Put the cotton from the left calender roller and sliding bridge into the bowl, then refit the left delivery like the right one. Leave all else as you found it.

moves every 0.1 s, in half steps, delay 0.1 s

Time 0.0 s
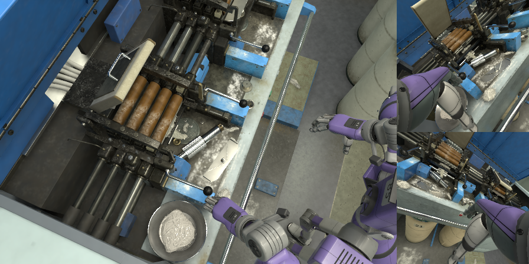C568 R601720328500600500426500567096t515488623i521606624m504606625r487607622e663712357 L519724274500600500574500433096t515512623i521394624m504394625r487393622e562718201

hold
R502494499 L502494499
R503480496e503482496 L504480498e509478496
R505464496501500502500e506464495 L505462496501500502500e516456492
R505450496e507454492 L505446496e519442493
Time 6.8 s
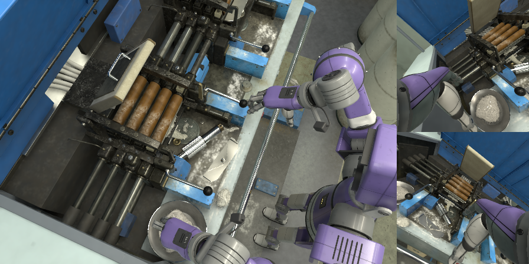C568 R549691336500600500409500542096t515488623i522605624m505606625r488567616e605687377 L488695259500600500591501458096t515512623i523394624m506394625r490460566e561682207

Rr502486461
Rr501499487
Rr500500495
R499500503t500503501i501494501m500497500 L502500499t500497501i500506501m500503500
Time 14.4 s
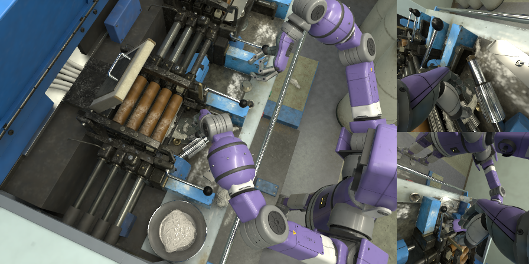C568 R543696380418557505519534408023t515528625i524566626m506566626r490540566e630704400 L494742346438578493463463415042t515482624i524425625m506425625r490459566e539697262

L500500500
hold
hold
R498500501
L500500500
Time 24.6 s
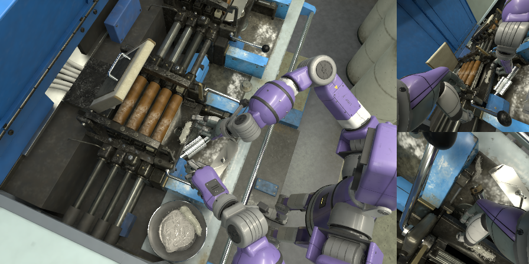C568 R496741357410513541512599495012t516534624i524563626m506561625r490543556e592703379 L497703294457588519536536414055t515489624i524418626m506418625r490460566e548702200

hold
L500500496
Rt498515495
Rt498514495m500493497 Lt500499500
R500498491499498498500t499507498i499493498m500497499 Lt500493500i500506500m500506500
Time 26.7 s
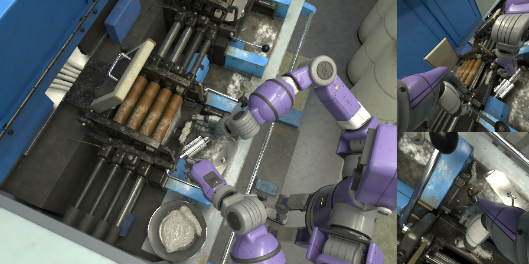C568 R497740355412526539523597490033t515523624i524571626m506571625r490540566e592702378 L496706300460590517546536419026t515474624i523433626m506433625r490460566e547699204

R542460496489496476500 L493530578508470488500e491460572
R553436507491490484500m500499500 L495528577508470488500e493462578
R565428517489482490500m500497500 L493530578507470486500
R572422529488476492500 L491530578507470486500
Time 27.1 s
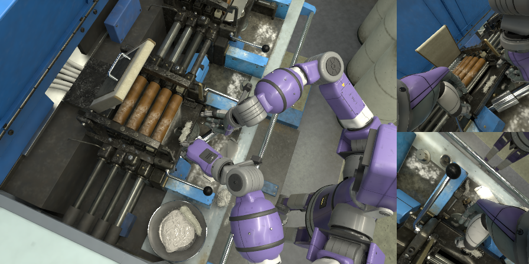C568 R507731355415542531539591484034t515523624i524571626m506573626r490540566e596698379 L494713316466593513566534433026t515474624i523433626m506433625r490460566e545691219

R573420535489474494500e566486541 L494526579508470488500
R574426544490476491500 L494526575506470489500
R578432553491480489500 L492526571506472489500
R577438560491482489500 L494520560507476490500
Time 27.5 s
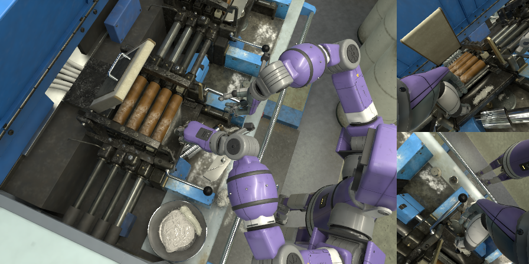C568 R523715362413549512547587484033t515523624i524571626m506571626r490540566e610696388 L493719333473596511582529451026t515474624i523433626m506433625r490460566e543688239

R572448562490484487500 L496516545506482493500e506498558
R559460553492488488500 L497508523503490497500
R547466541494492492500 L500502509
R526482524498496495500
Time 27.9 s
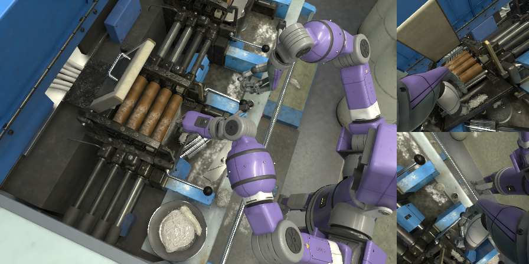C568 R538705373417556499555582484033t515523624i524571626m506571626r490540566e620697393 L493722341476597511589526462026t515474624i523433626m506433625r490460566e544688252

hold
R501500502
hold
hold
hold
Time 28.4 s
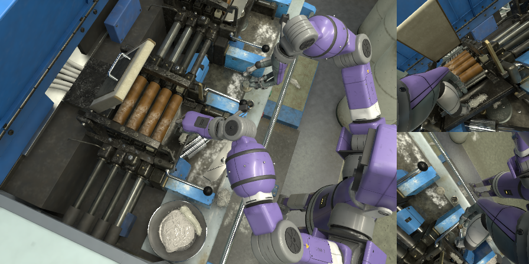C568 R540704375418557498557581484033t515523624i524571626m506571626r490540566e621697393 L493722341476597511588526461026t515474624i523433626m506433625r490460566e544688252

hold
L499500503
hold
hold
hold
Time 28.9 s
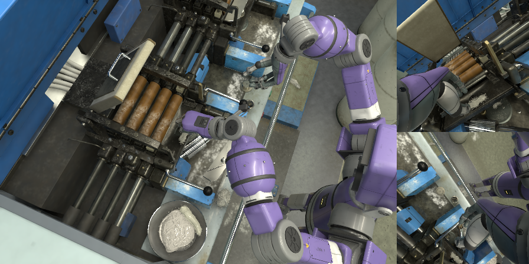C568 R540704375418557498557581484033t515523624i524571626m506571626r490540566e621697393 L493722341476597511588526461026t515474624i523433626m506433625r490460566e544688253

L491520504
L481542506
L477552508
L482548508
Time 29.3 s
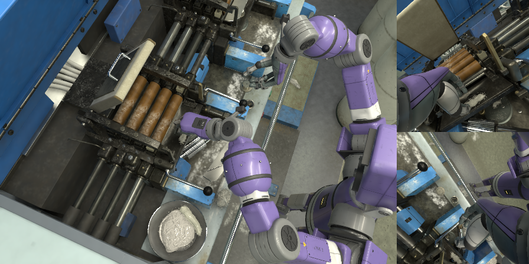C568 R540704375418557498557581484033t515523624i524571626m506571626r490540566e621697393 L490727342476597511588526461026t515474624i523433626m506433625r490460566e542690253

L487538506
L493532503
L496518502
hold
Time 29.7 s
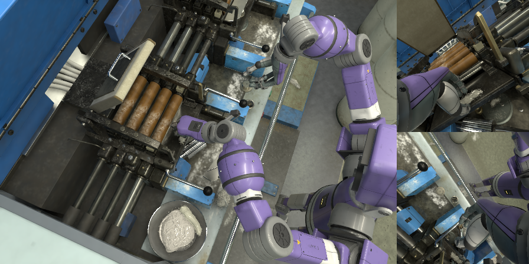C568 R540704375418557498557581484033t515523624i524571626m506571626r490540566e621697393 L488735343476597511588526461026t515474624i523433626m506433625r490460566e540693255

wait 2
Li500506500m500505500
hold
Li500506500m500506500
Li500506500m500506500
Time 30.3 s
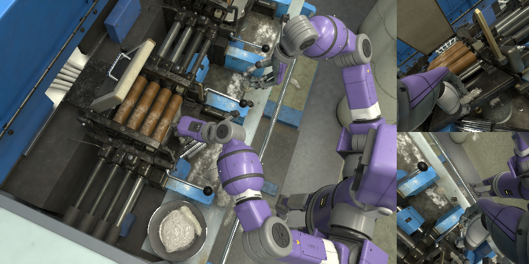C568 R540704375418557498557581484033t515523624i524571626m506571626r490540566e621697393 L488735343476597511588526461022t515474624i524437626m506437626r490460566e539694255

Li500506500m500506500
Li500507500m500506500
Li500507499m500506499
Li500507499m500506499
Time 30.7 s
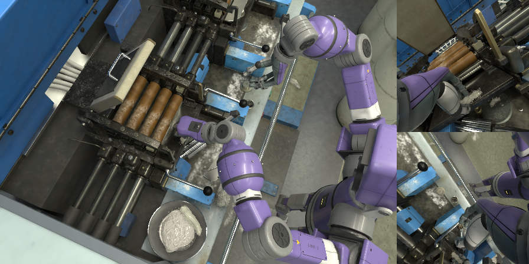C568 R540704375418557498557581484033t515523624i524571626m506571626r490540566e621697393 L488735343476597511588526461016t515474624i524444626m506443626r490460566e539694255

Li500507499m500506500
Lm500505500
Li499504499m500505500
Lt501490499i498504499m499503498
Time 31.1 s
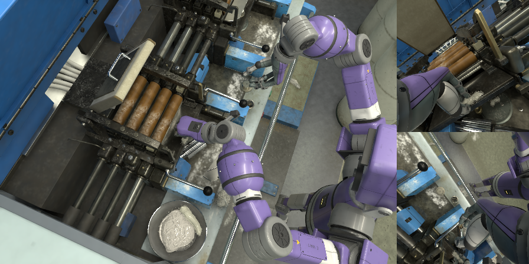C568 R540704375418557498557581484033t515523624i524571626m506571626r490540566e621697393 L488735343476596511588526461010t515475624i524450625m506450626r490460566e539694255

Lt501482496i498506497m499505496r500500497
Lt502478494i497508496m499507495
R499500498i500497500m500497500 L500498500t501484495i498506497m500505497r500500497
R489510485500502496500t500506501i500492500m500492500e492492492 L504484498t502486496i498507497m500506497r500500497e508488499
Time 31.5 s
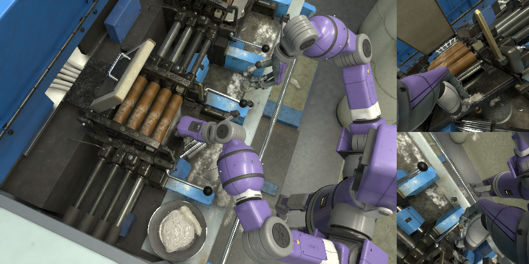C568 R540704375418557498557581484033t515523624i524571626m506571626r490540566e621697393 L488735343476597511588526461001t515468624i524452625m506453624r490459564e539694255

R478526466500504491500t500510501i500487500m500487500e477490484 L512460492500502500500t502485496i498508497m499506497e514478492
R468540444500506485500t500511500i500494499m500494499e459490477 L524436476498510501500i497509497m498507497r500500497e517472470
R459550428501506482500t500505499i500494499m500494499e443490466 L534418459495518504500t502484495m498508496r500499497
R451558419502508479500t500503500i500499500m500499500 L534420439495520504500i496510496m499509496
